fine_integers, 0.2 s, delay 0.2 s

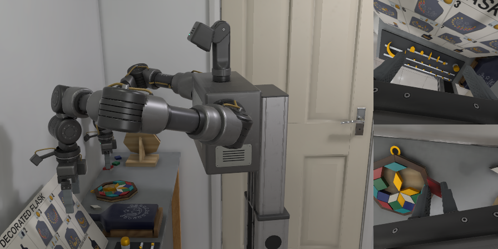R 498 -392 90, 0 0 -100, 15 -99 0, 20. L 532 291 270, 0 0 -100, 0 -100 0, 110. Base. Camera 309 1408 814, -9 -95 -29, -99 10 -3
49779,-39190,9033,31306,2283,63,1965,53153,29140,26962,-31412,2,6,11000,0,0,0

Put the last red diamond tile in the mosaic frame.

49970,-35055,7699,31177,3600,25,1465,53157,29152,27016,-31424,7,6,11000,0,-5,-3
